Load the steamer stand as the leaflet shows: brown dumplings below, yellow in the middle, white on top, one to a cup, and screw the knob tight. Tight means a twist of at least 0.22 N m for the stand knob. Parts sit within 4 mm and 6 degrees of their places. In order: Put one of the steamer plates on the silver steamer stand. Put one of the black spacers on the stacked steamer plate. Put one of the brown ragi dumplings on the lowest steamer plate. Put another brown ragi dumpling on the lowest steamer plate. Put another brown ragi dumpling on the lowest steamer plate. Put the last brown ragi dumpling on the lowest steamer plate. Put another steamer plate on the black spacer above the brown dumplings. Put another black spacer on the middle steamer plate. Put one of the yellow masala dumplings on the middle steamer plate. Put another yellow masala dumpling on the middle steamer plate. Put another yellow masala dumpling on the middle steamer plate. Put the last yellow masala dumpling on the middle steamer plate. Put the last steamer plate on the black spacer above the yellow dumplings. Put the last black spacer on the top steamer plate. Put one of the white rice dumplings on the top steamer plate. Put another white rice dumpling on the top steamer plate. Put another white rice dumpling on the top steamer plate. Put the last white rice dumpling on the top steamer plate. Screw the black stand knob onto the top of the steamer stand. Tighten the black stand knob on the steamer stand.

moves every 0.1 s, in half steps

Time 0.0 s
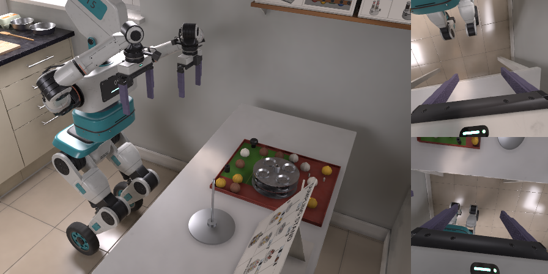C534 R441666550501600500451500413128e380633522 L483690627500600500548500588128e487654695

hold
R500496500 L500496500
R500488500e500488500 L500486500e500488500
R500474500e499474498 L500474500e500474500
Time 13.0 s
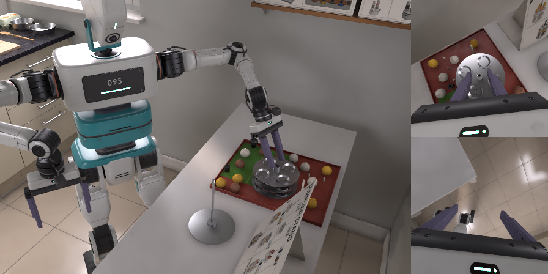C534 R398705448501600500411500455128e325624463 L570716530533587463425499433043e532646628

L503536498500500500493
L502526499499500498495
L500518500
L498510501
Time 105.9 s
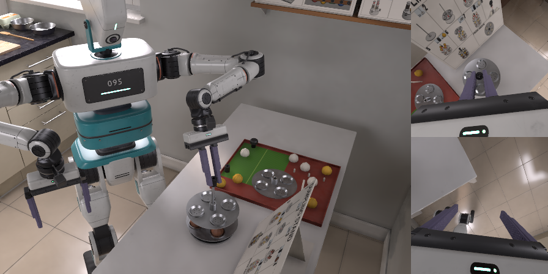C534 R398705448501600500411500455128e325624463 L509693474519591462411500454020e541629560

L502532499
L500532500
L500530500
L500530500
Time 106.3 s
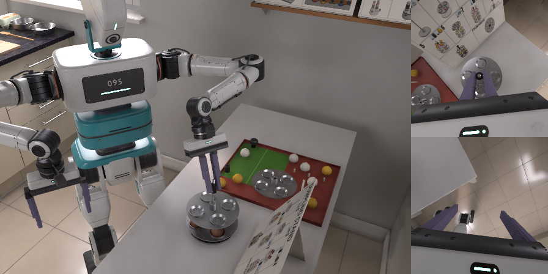C534 R398705448501600500411500455128e325624463 L509699474519591462411500454020e541632559

L500530500
L500530500
L500530500
L500526500
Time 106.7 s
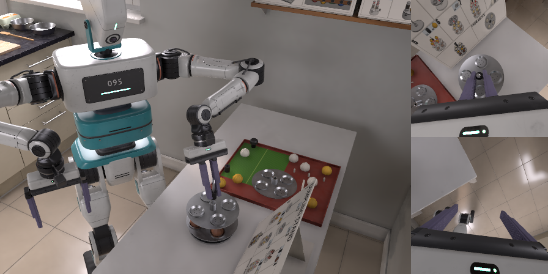C534 R398705448501600500411500455128e325624463 L509707474519591463411500454020e541635559

L500522500
L500516500
L501512502
L500510500
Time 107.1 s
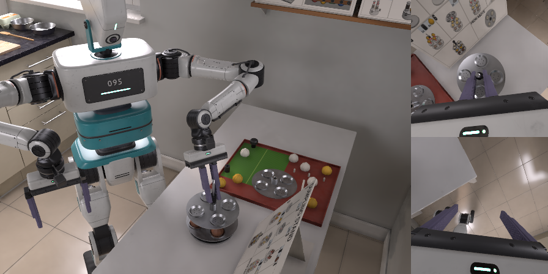C534 R398705448501600500411501455128e325624463 L509710474519591462411500454020e541637558

L502508499
hold
hold
L500500500
Le500492500
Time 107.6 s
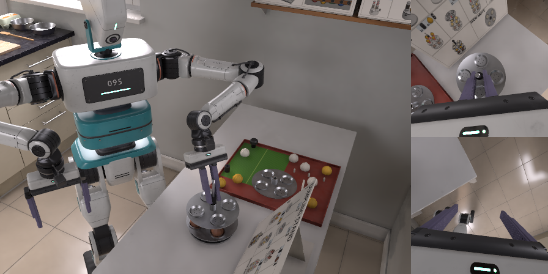C534 R398705448501600500411501455128e325624463 L509711474519591462411500454020e541638558

hold
hold
L500500500500500500514
hold
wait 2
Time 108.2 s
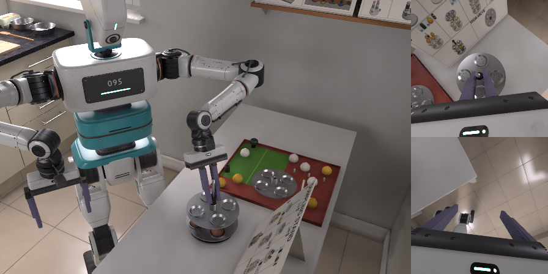C534 R398705448501600500411500455128e325624463 L509711474519591462411500454020e541637558

hold
hold
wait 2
L497492507
L493484517
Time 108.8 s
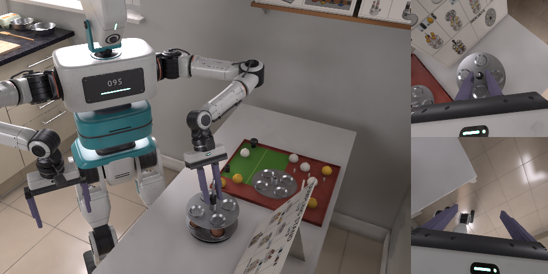C534 R398705448501600500411500455128e325624463 L509710474519591462411500454034e541637558

L487474529
L484466539500500500505
L491466549504496502500
L503474562508490504520
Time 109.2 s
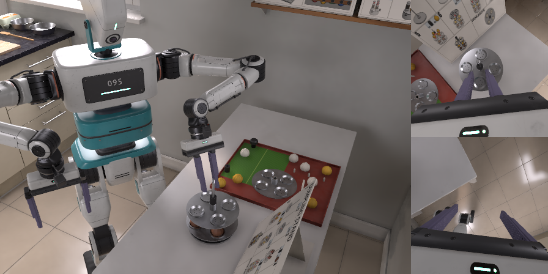C534 R398705448501600500411501455128e325624463 L506703483519591463411499454038e543634564

L519486578513484508500
L534494589517478510500
L543504590519472513500e510498572
L544514589519472513500
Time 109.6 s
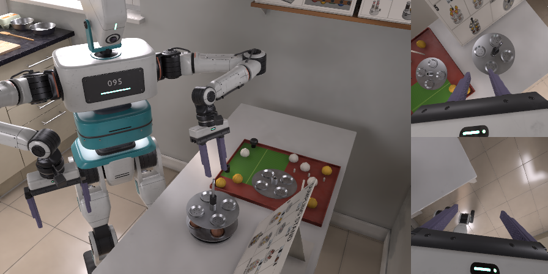C534 R398705448501600500411501455128e325624463 L513702501517596476420499440054e545633578

L548524584518472514500
L551532577515470514500
L553538573515470514500
L551544574515470514500
